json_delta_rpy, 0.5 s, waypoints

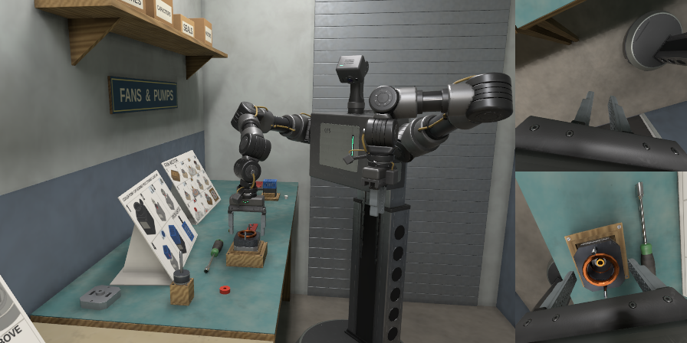R 548 29 899, 1 0 -100, 78 -62 1, 94. L 367 419 1042, 0 0 -100, -95 -31 0, 27. Base. Camera 1178 1151 1344, -50 -84 -19, -86 51 0

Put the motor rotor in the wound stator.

{"right": {"position": {"x": -13.0, "y": -76.8, "z": 81.5}, "rotation": {"roll": 0.0, "pitch": 0.1, "yaw": 0.0}}, "left": {"position": {"x": -0.3, "y": -0.2, "z": 0.4}, "rotation": {"roll": 0.0, "pitch": -0.1, "yaw": 0.1}}}
